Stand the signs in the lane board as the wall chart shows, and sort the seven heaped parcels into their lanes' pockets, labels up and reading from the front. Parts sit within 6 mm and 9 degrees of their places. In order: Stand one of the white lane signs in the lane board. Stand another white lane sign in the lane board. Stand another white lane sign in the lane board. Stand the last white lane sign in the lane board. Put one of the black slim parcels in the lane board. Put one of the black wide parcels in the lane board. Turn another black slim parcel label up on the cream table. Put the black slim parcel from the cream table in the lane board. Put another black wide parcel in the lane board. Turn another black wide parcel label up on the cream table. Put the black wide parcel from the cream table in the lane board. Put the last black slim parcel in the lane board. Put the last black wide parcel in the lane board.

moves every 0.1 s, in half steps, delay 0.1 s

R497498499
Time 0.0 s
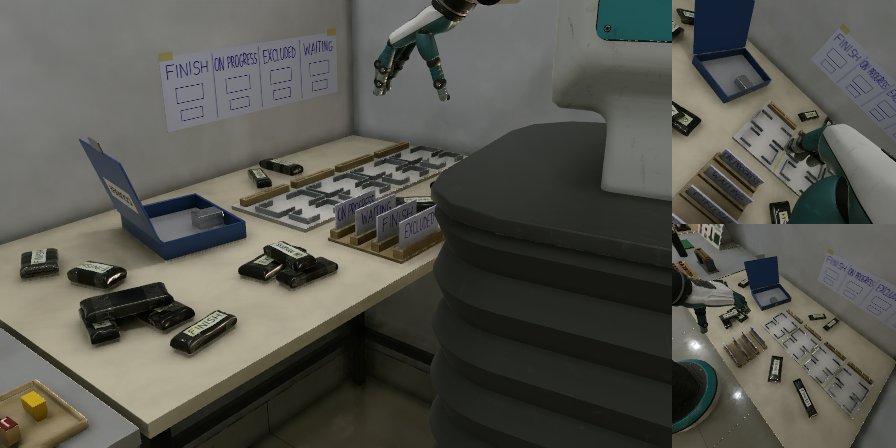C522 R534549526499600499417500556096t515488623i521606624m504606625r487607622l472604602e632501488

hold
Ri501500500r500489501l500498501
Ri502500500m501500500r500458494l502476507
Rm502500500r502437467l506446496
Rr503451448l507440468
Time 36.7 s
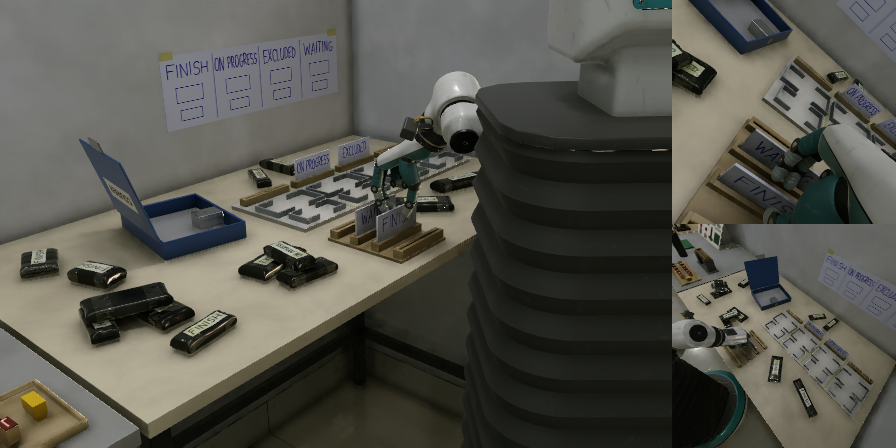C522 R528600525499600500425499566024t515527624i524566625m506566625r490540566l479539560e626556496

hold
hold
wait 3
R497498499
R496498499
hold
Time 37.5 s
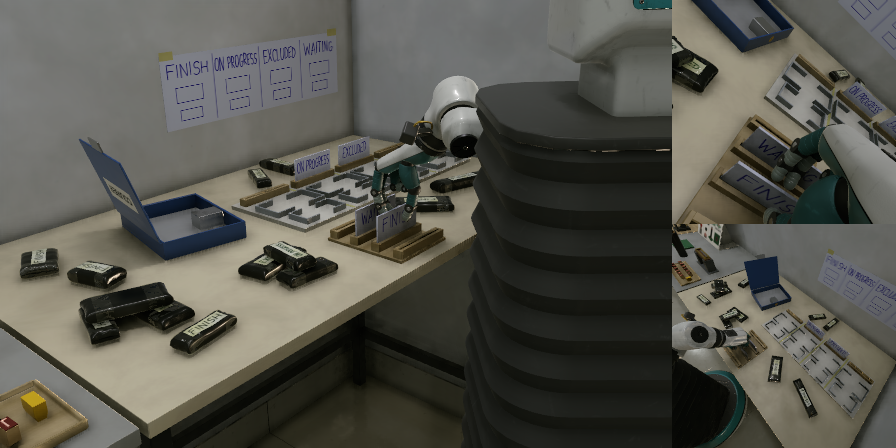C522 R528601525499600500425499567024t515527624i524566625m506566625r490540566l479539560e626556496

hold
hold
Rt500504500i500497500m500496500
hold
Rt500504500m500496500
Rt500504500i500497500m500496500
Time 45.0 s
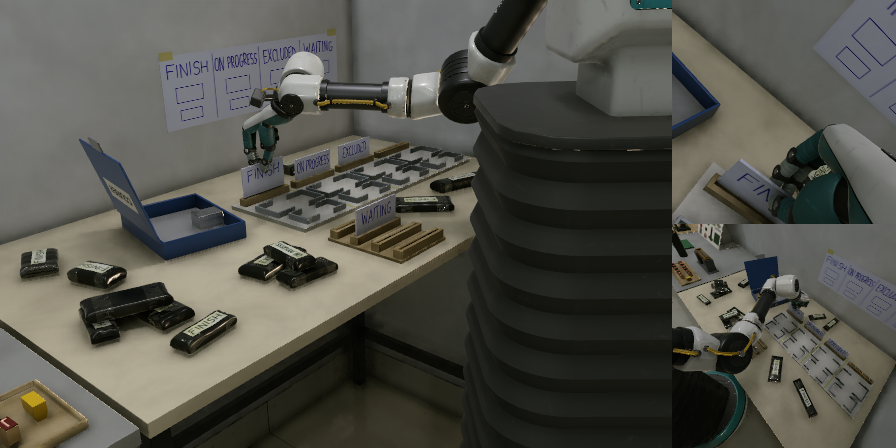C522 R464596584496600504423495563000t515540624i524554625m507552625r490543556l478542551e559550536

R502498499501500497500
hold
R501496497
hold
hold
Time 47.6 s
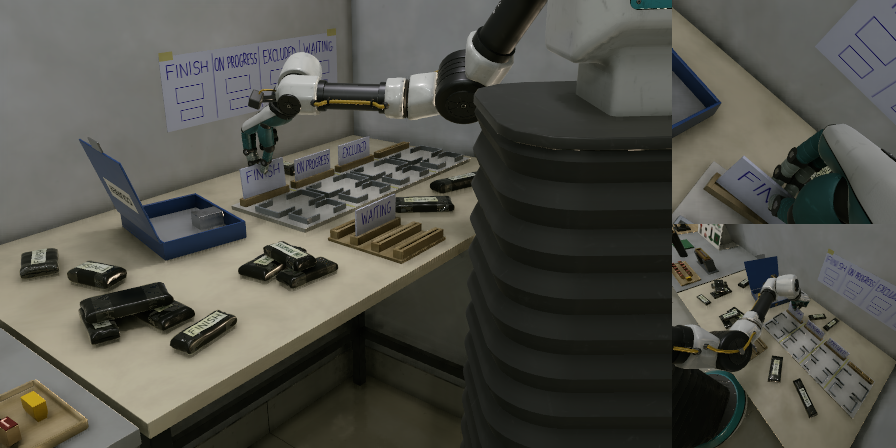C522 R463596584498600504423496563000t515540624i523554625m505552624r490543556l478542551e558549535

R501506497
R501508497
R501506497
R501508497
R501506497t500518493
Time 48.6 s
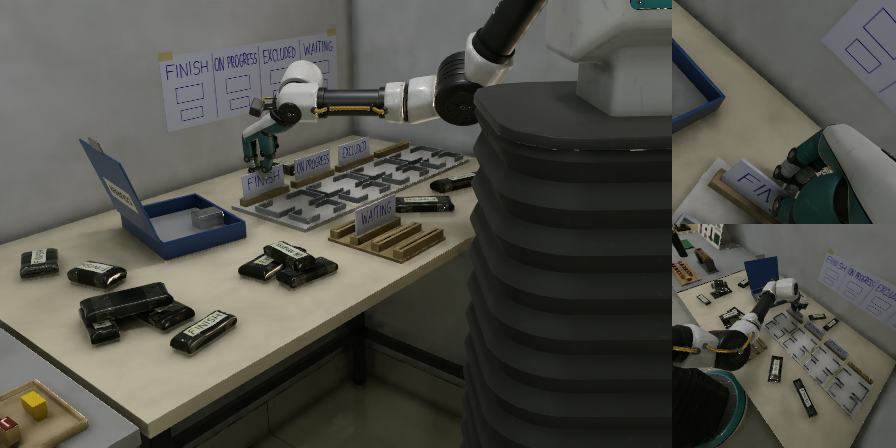C522 R463600584498600504423496563000t514540624i523554625m505552624r490543556l478542551e557550534

Rt500514494i500495498m500490494
Rt500506498i500498499m500496498
Rt500499500i500501500m500501500
Rt500497500i500503500m500503500
Rt500496500i500505500m500505500
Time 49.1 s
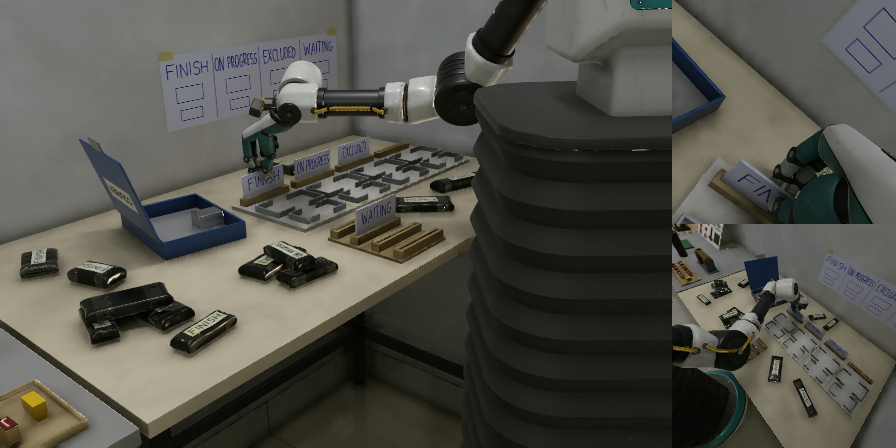C522 R463600584498600504423496563000t514539624i524554625m504553625r490543556l478542551e557550534

Rt500488500i500512500m500513500r500498503l500499503
Rt501490500i500510500m501511500r500498506
Rm501507500r500499504l501497504
Rm501502501r500500502l501499504
Rr500500502l501499504
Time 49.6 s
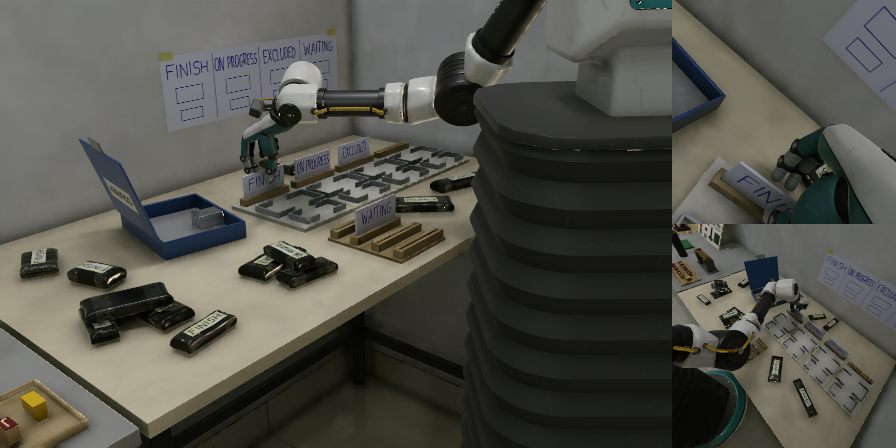C522 R464601584498600504423496563024t515528624i524566625m505566624r490541561l478540555e557550534

Rl500500503
Rm501500500r500500502
Rr500500502l500500501
Rr500500502
Rr500500502
hold
R501490497
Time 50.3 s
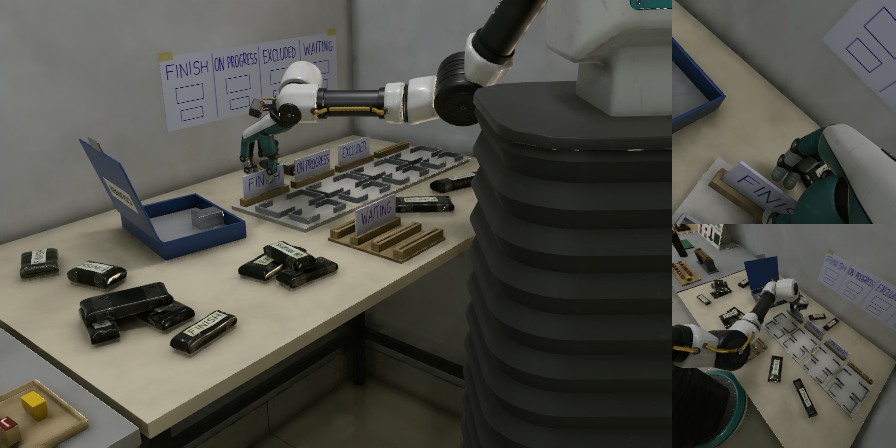C522 R463600584498600504423496563025t515527624i524567625m507567625r490541565l478539559e557550534

R502476499
R505460494
R514448485
R532450469497502499500
R555464449
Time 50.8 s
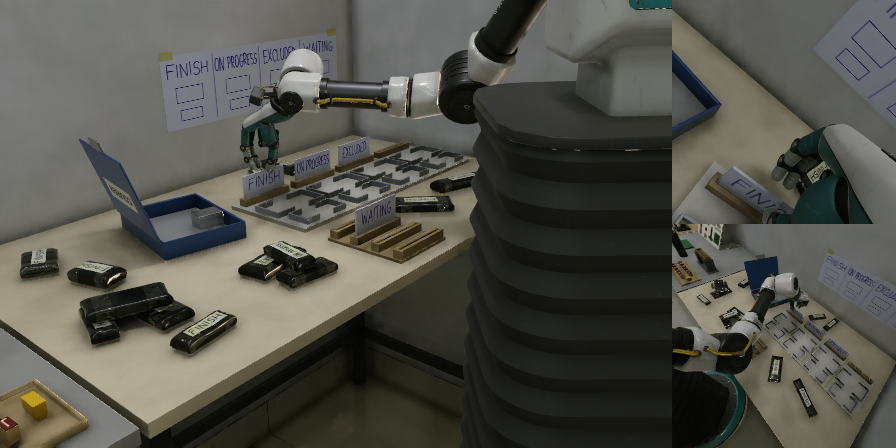C522 R465594583498600504423496564025t515527624i524567625m507567625r490541565l478539559e559550536

R572480434
R578490428
R578492428497502499500
R577494426
R577496426496502499500
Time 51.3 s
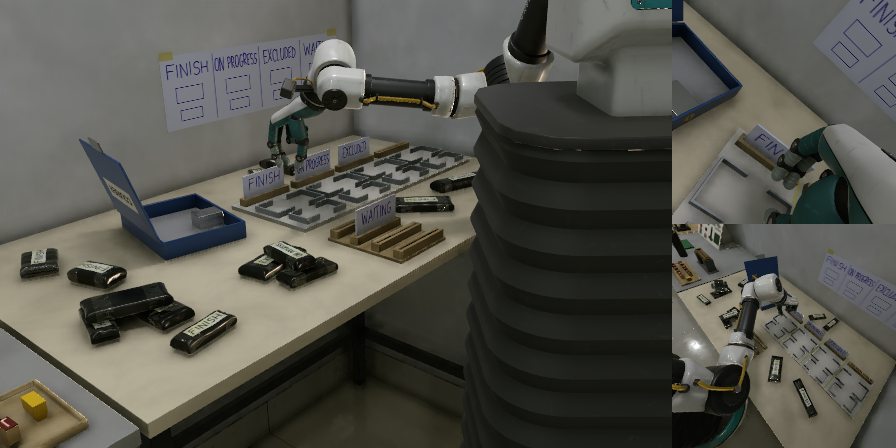C522 R482590568498600503424497565025t515527624i524567625m507567625r490541565l478539559e579552539

R576496426
R576498426
R576498426497502499500
R577500424
R577498426497502499500
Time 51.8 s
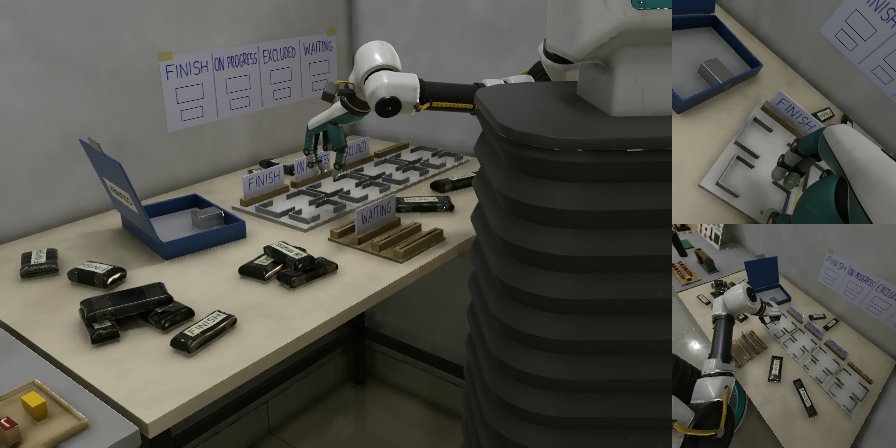C522 R500589551498600501425498566025t515527624i524567625m507567625r490541565l478539559e598553536

R576500426
R569500433497502497500
R558508442
R543524457
R527538473
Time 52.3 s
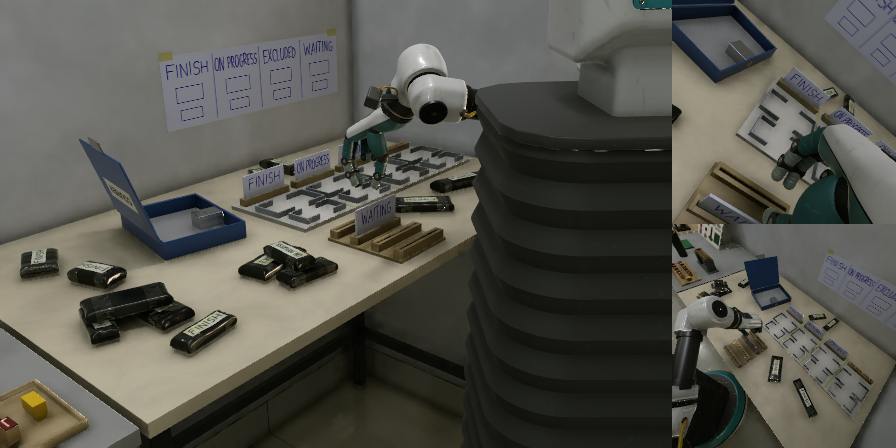C522 R517590535499600500426499567025t515527624i524567625m507567625r490541565l478539559e613556520

R510544486
R501540496
R497532499
R497522499
hold
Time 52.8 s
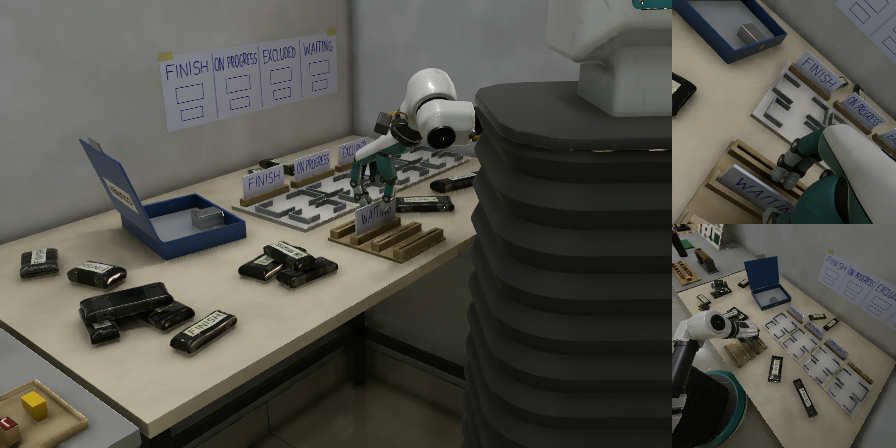C522 R519600533499600499426500567025t515527624i524567625m507567625r490541565l478539559e618557511

hold
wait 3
R497498497
R495500497
hold
hold
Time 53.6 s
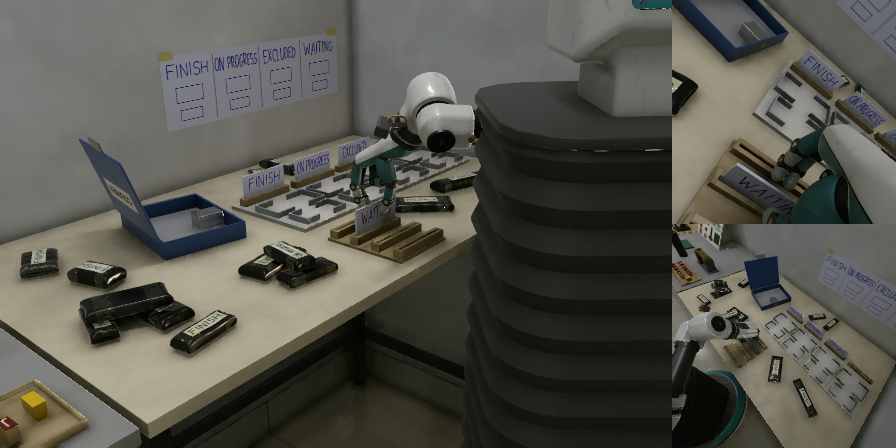C522 R519601533499600499426500567025t515527624i524567625m507567625r490541565l478539559e617558510

R497498499
hold
Rt500504500i500497500m500495500
Ri500496500
Rt500504500m500495500
Rt500503500i500496500m500495500
Rt500503500i500496500m500495500
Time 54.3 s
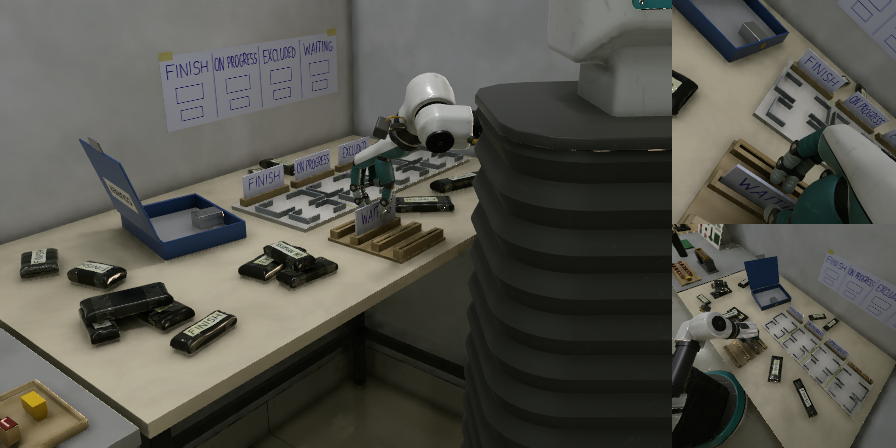C522 R519601533499600499426500567017t515531624i524563625m507562625r490541565l478539559e617558510

Rt500503500i500496500m500494500
Rt500503500i500496500m500494500
Rt500503500i500496500m500494499
Rt500503500i500496500
Rt499504500i500495500m500498500
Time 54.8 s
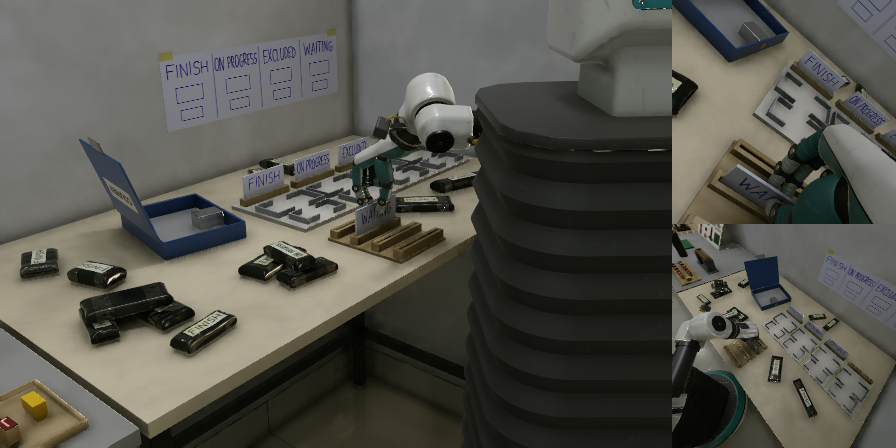C522 R519601533499600499426500567005t516535624i524557625m507553625r490541565l478539559e617558510

Rt499499500i500495500m499500500
Rt500502499i500499499m499498499
Rt501510497i499497498m499495497r500500499l500500499
Rt502518494i498495497m500492496r500500497l501500497
Rt502519493i498493497m500491495
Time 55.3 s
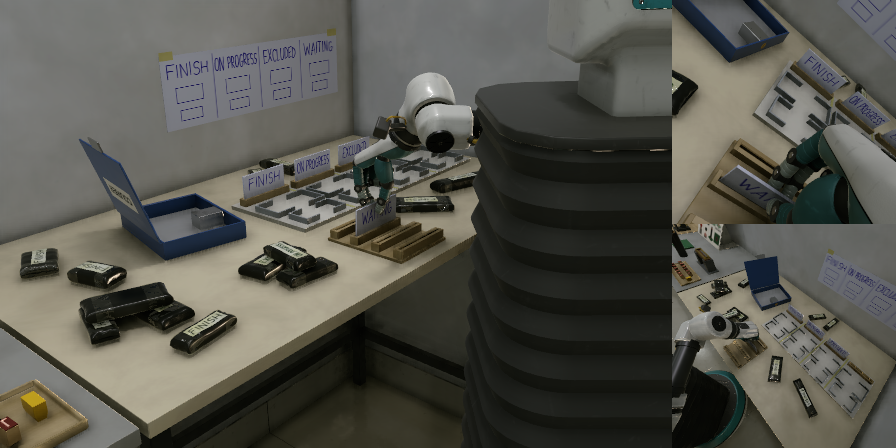C522 R519601533499600499426500567000t515537624i524552624m506552625r490541565l478539559e617558510

Ri498492497m499490495r500500497l501501497
R497492499r500500497
R499484496l500501498
R499470496r500500497l500500498
R499456496
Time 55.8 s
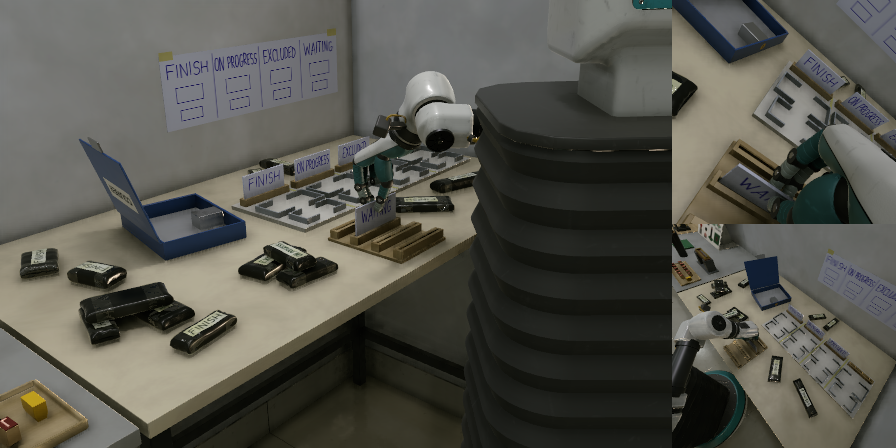C522 R519600533499600499426500567000t515538624i523552624m506551625r490541560l479540555e617558511

R496442501r500501497l500501498
R492430507
R479432521
R460446546500502500500r500501499l500501499
R444468570
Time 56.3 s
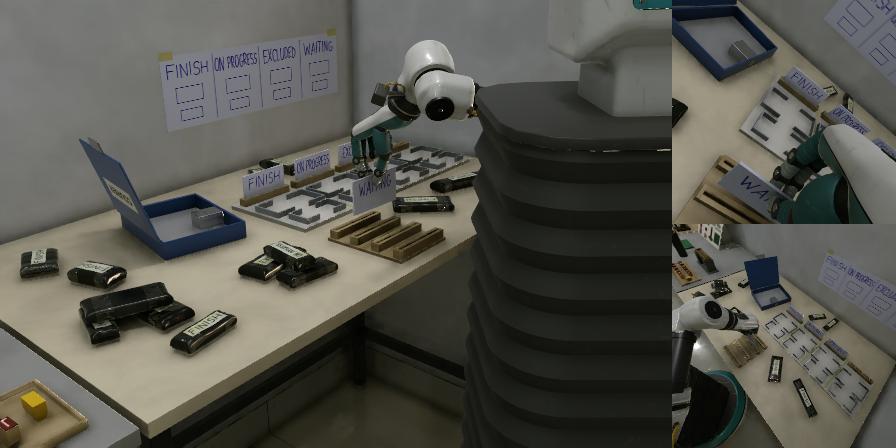C522 R518587534499600499426500567000t515538624i523552625m506551625r490541557l478541552e615556520

R438482584502502499500
R441490587503502501500
R444492589
R448492589503502501500
R451490593503502501500
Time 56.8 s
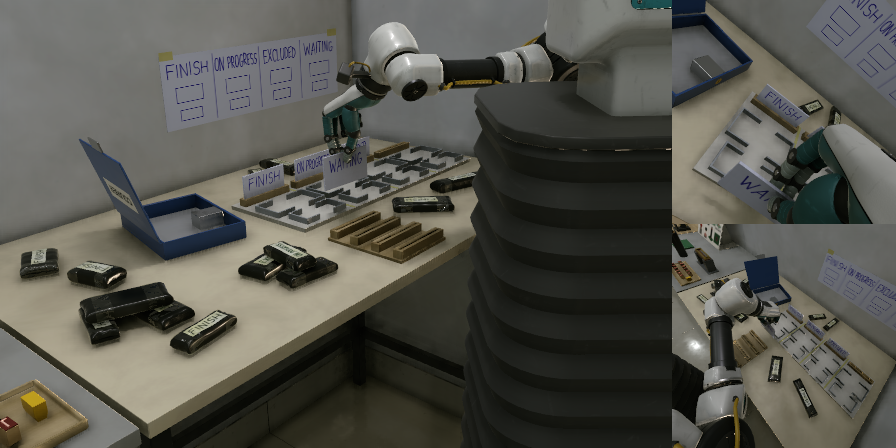C522 R504583554499600500427499568000t515538624i523552625m506551625r490542557l478542551e603539551

R456492595
R463494597503502501500
R468494600503502501500
R475494602503502501500
R481492602503502503500
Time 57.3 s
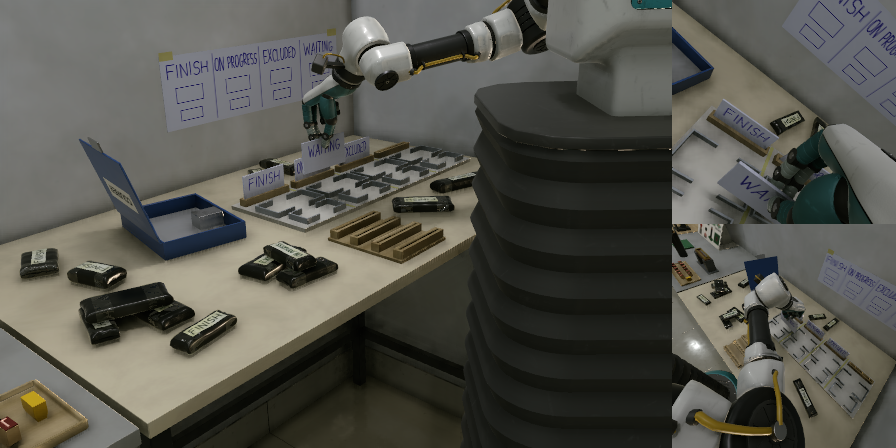C522 R495581577498600501428498569000t515538624i523552625m506551625r490542557l478542551e594525563

R488494602
R496494602503502501500
R501496604503504501500
R505494605
R512496605
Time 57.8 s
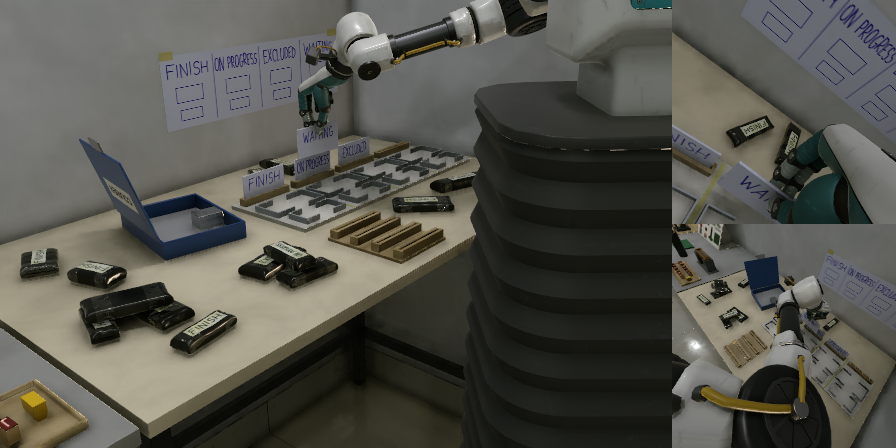C522 R492581603497600502429496570000t515538624i523552625m506551625r490542557l478542551e589518567

R517496603503502501500
R523496602
R525496595503502501500t501517493r499501499
R525494580503502501500
R521496562503502501500
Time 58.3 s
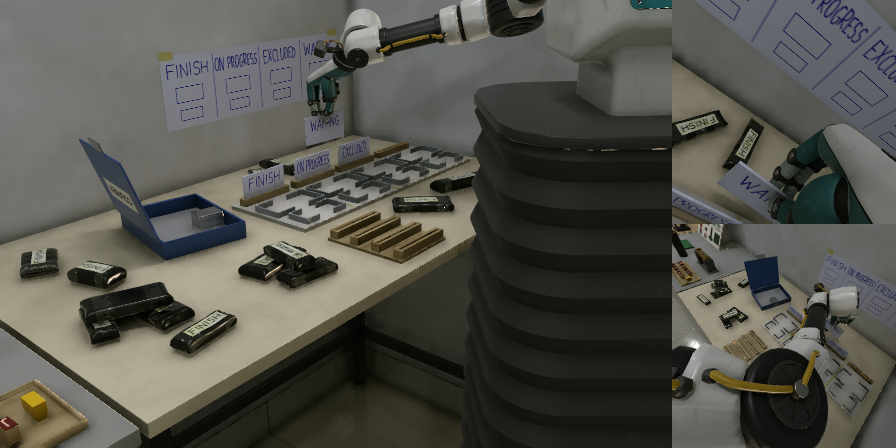C522 R496581628497600503430495571000t515539624i523552625m506551625r490542556l478542551e583519567

R516496545
R511496528
R506494513
hold
hold
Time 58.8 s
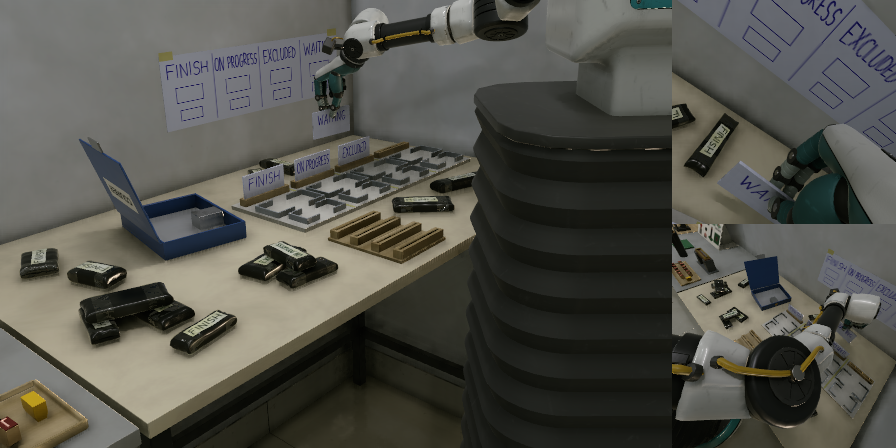C522 R499581639496600504430494572000t515539624i523552625m506551625r489543556l478542551e578520566

hold
hold
hold
R505494494
hold
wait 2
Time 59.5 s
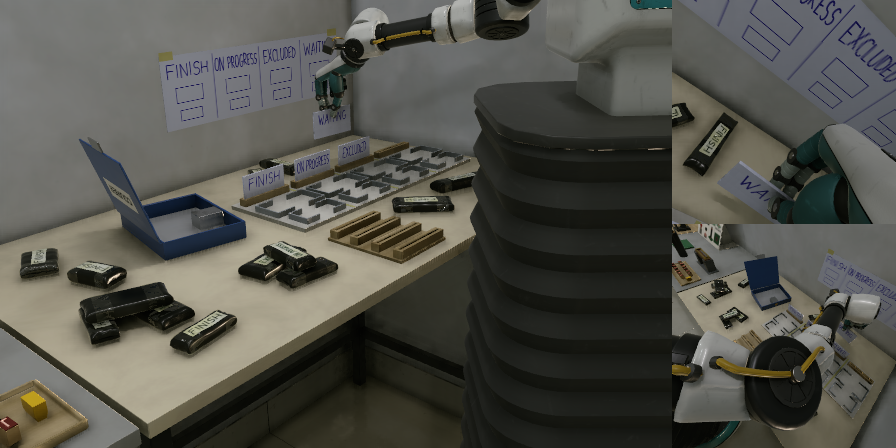C522 R499581639496600504430494572000t515539624i523552625m506551625r489543556l478542551e579520566

Rt500517494i499493497m500490495
B497498501
B492495502
B486491503
B481488505
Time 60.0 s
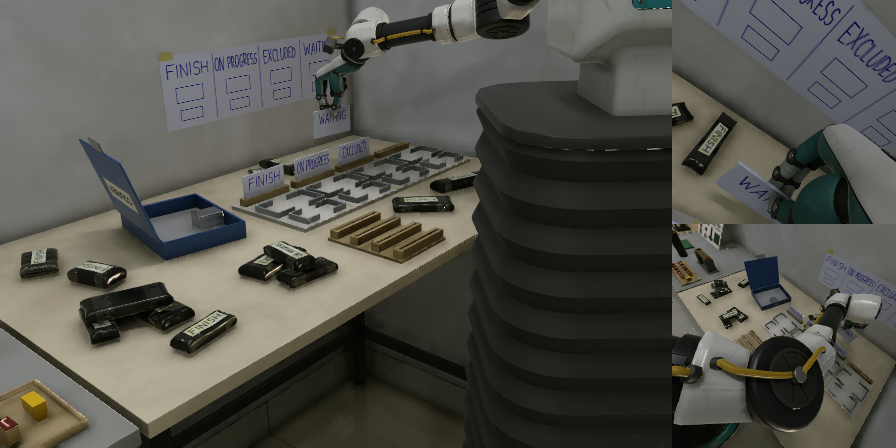C522 R500580639496600504430494571000t515538624i524551624m508551625r489543556l478542551e580520567

B476485506
B471482507
B468480508
B465478509
B464477509
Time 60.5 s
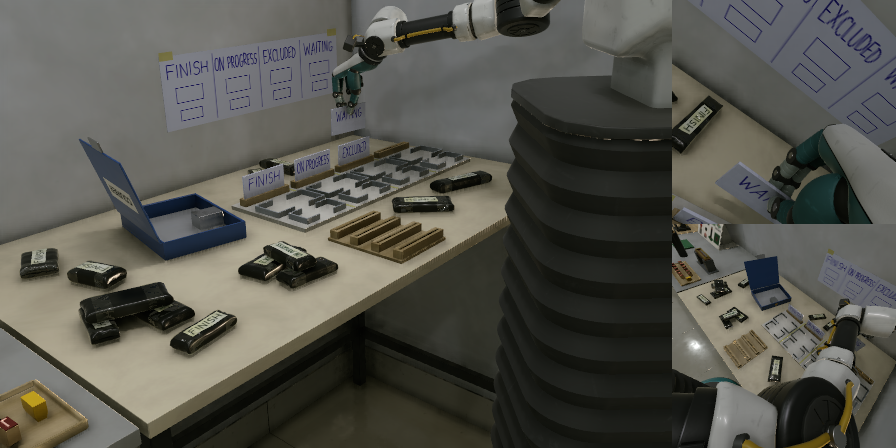C522 R510580646496600504428494570000t515538624i524551624m508551625r489543556l478542551e590520575

B462476509
B462476509
B462476509
B463477509
B466479509
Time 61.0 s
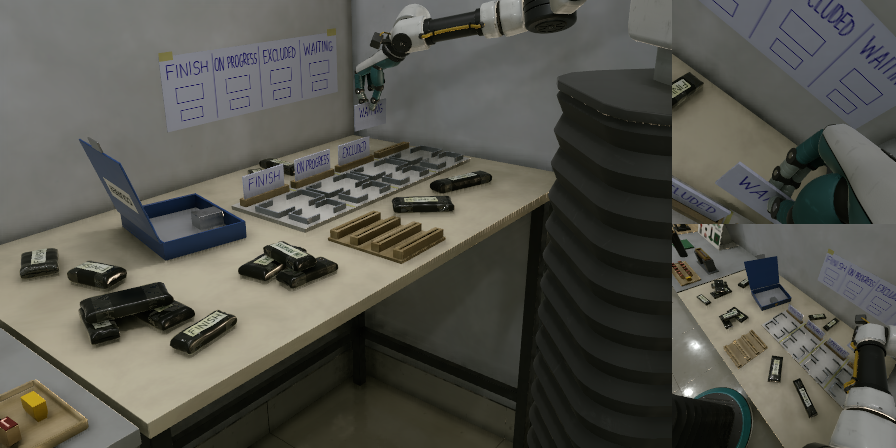C522 R524580655496600504426494567000t515538624i524551624m508551625r489543556l478542551e606520587

B469480508
B472482507
Rt501517493i498494498m497489494 B477486506
B482489505
B487492503
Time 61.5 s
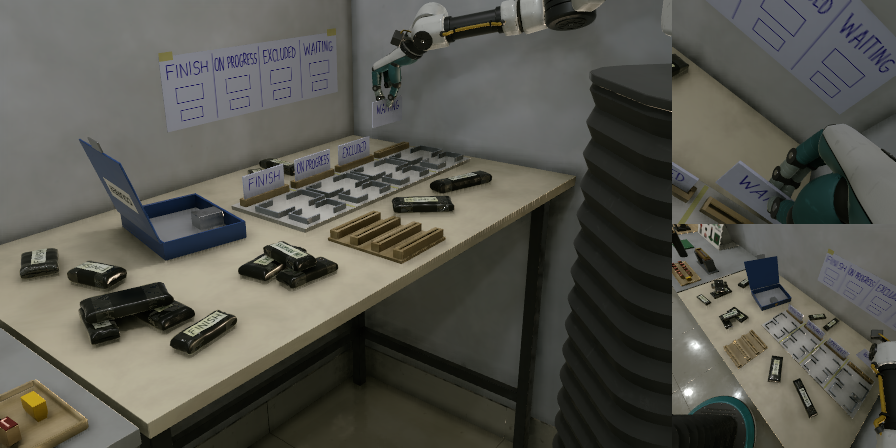C522 R534580663495600503424494565000t516538624i523552625m509550625r489543556l478542551e618520597

B492495502
hold
R501496496
hold
hold
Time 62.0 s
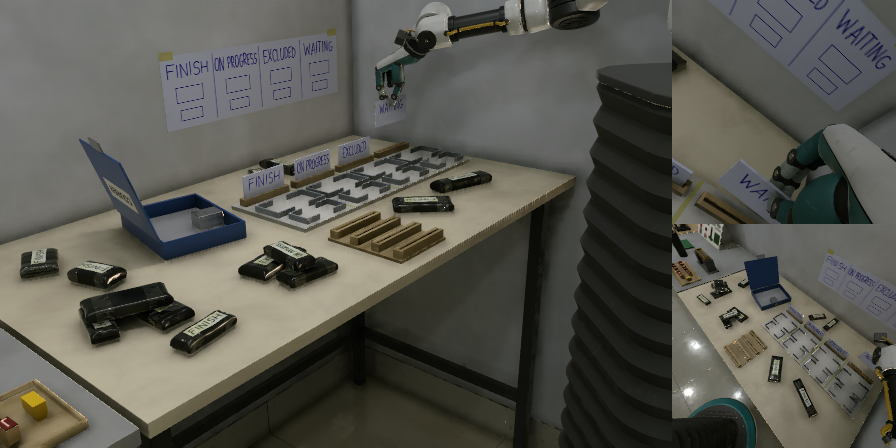C522 R535580664496600504424494565000t516538624i523552625m508550625r489543556l478542551e621520599

hold
hold
R503504495e495512497
R503520495e495526497
R503538495e492544496
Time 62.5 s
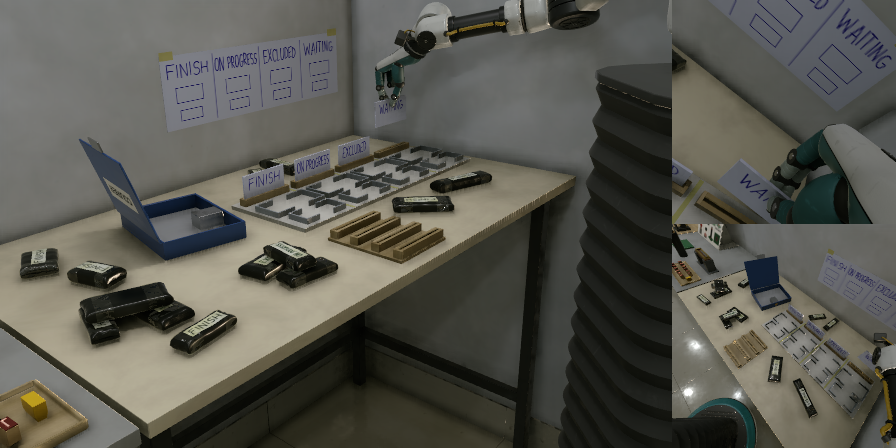C522 R535581664496600504424494565000t516538624i523552625m508550625r489543556l478542551e621520599

R501548497e491552497
R499544498e494550500
R501534496e500540506
hold
hold
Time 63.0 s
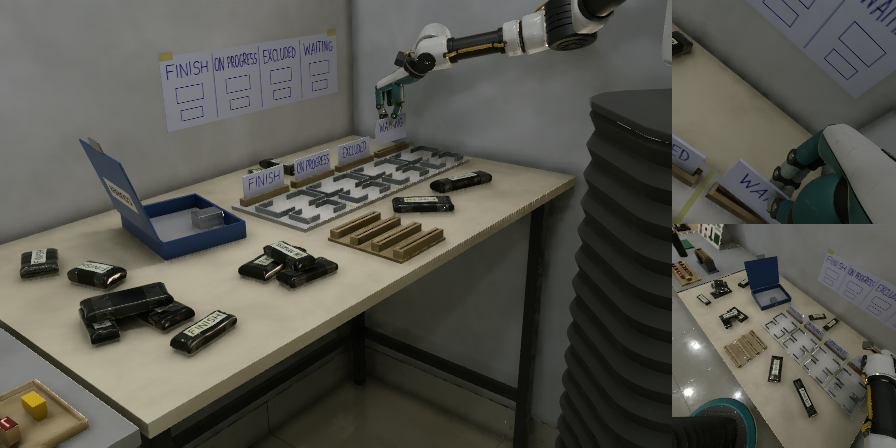C522 R535592664496600503424494565000t516538624i523552625m508550625r489543556l478542551e621530599

hold
hold
hold
hold
R502500499500498500500
R502502499500496500500i499494497m497489493
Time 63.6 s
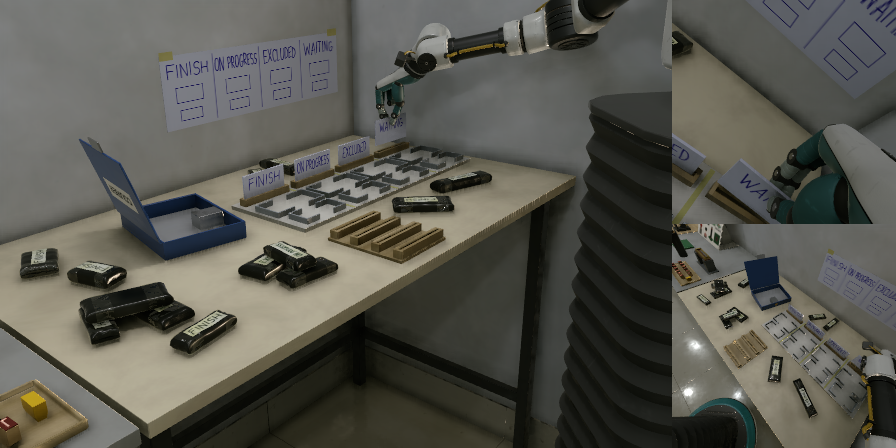C522 R535592664496600504424494565000t516538624i523552625m508550625r489543556l478542551e621530600

R504504501501496502500
R504504501501496502500
R507504502501494502500m500491495
R504504501498494501500
R504506501498494501500
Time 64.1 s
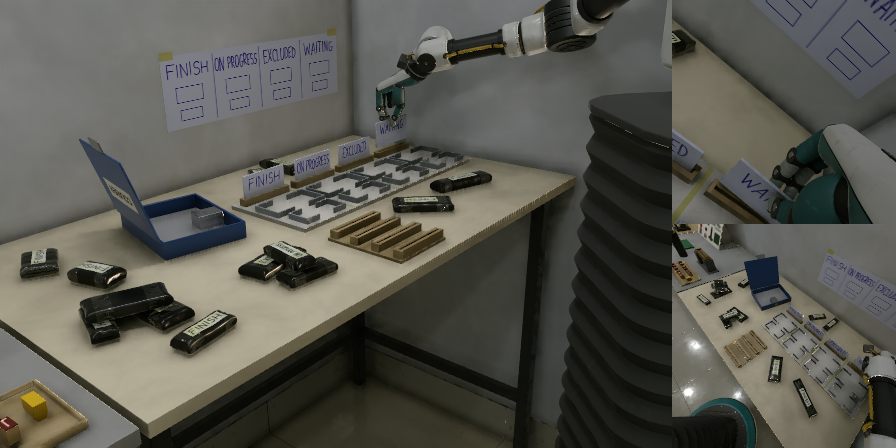C522 R536594665495600503422494562000t516538624i524552625m506550624r489543556l478542551e621531599

R504506501498494501500m498490494
R504504501501494502500
R504502501
R504500499501498502500
hold
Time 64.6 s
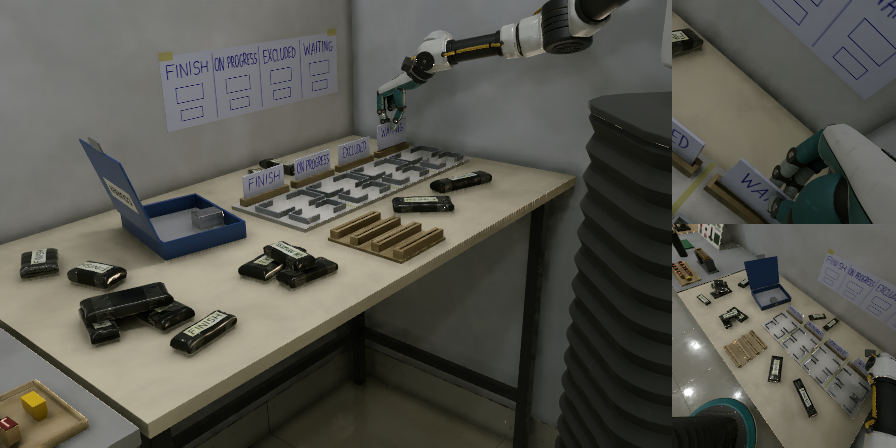C522 R536596666494600502419494558000t516538624i524552625m505550625r489543556l478542551e619532599

hold
hold
hold
R501496496499498498500
hold
R500496494500496500500m500491495
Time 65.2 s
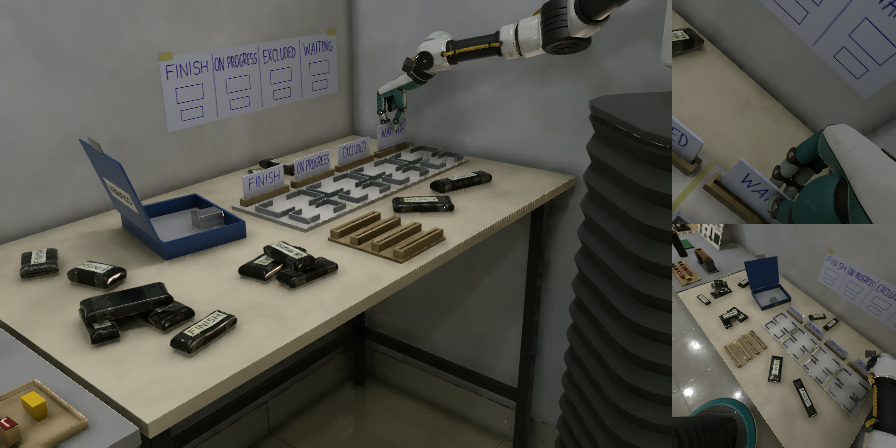C522 R536596666494600502418494558000t516538624i524552625m505550625r489543556l478542551e619532598

hold
R502494493500498500500
hold
hold
hold
hold
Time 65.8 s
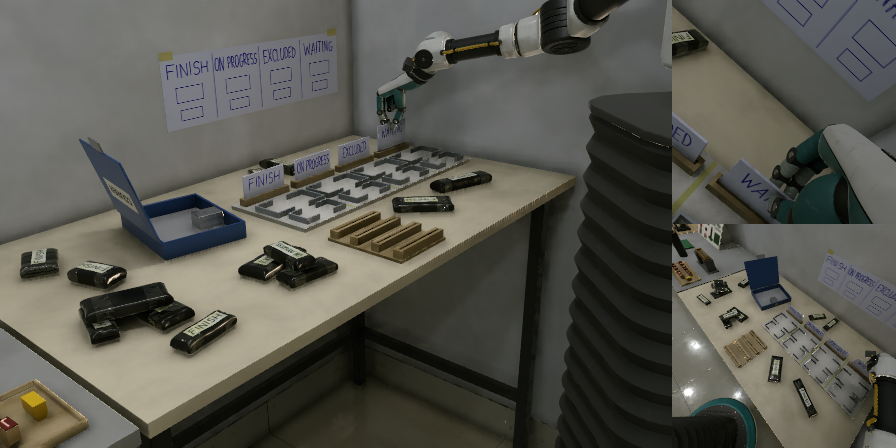C522 R536596666494600501418494556000t516539624i524552625m505550625r489543556l478542551e618532598

R503498495t499517493
R505500494
R505504494
R503504495
R501506496
R501504496
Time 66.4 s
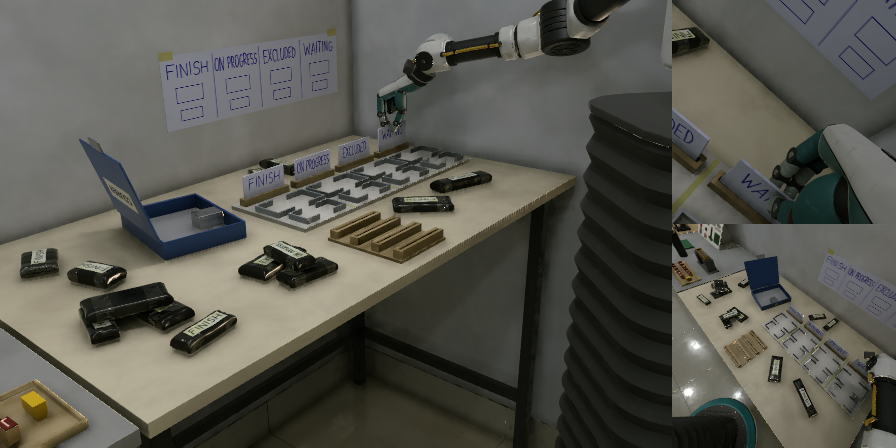C522 R536597666494600501418494556000t515539624i524552625m505550625r489543556l478542551e618533598

R503506497
R503504497
R503504495
R503504495
hold
